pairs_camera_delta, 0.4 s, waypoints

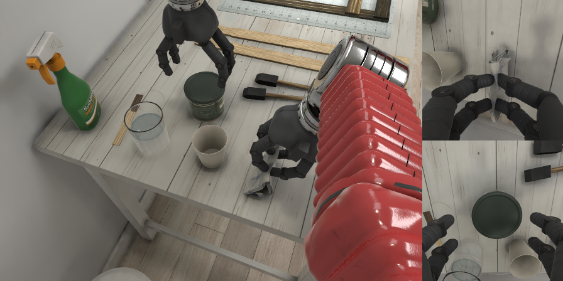R -27 -142 630, 8 56 83, 93 26 -27, 97, tips 18 -57 147, 18 56 147, -18 57 147, -18 -57 147. L 106 35 553, -24 44 87, 90 44 3, 0, tips 19 10 144, 18 -6 143, -18 -7 144, -18 8 144. Camera 561, -8 -56 -82

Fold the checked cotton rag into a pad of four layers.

R: position x=+0 y=-1 z=+0 rotation rx=+0.1 ry=-0.5 rz=+0.4 grip=+1 thumb thumb_x=+0 thumb_y=+0 thumb_z=+0 index index_x=+0 index_y=+0 index_z=+0 middle middle_x=+0 middle_y=+0 middle_z=+0 ring ring_x=+0 ring_y=+0 ring_z=+0 | L: position x=+32 y=+18 z=+9 rotation rx=+5.6 ry=-11.4 rz=+7.2 thumb thumb_x=-1 thumb_y=-27 thumb_z=-16 index index_x=+0 index_y=+35 index_z=-26 middle middle_x=+0 middle_y=+38 middle_z=-28 ring ring_x=+0 ring_y=-37 ring_z=-27
